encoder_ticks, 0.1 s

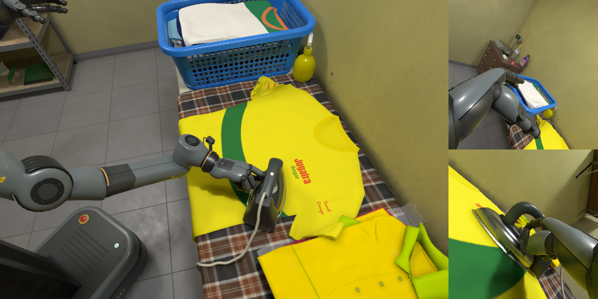R joints 14 19 5 41 -63 -59 107, 495 -614 37, -2 -56 -83, 23 -81 54, 0, tips 35 77 95, 30 112 120, 6 40 65, -13 37 59. L joints 3 34 -39 136 -20 -49 126, 510 34 414, 50 -82 -27, -86 -52 -1, 96, tips 17 13 122, 29 -106 124, 6 -107 125, -18 -107 121. Torso joints 709. Camera 182 -771 711, 47 37 -80, 55 -83 -6
2204,2269,2106,2509,1327,1376,3270,0,35,77,95,30,112,120,6,40,65,-13,37,59,2079,2438,1602,3595,1826,1495,3486,96,17,13,122,29,-106,124,6,-107,125,-18,-107,121,709

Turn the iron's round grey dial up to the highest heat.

2221,2269,2103,2488,1332,1381,3267,0,35,77,95,29,105,123,6,40,65,-13,37,59,2081,2437,1601,3593,1827,1494,3485,96,17,13,122,29,-106,124,6,-107,125,-18,-107,121,709
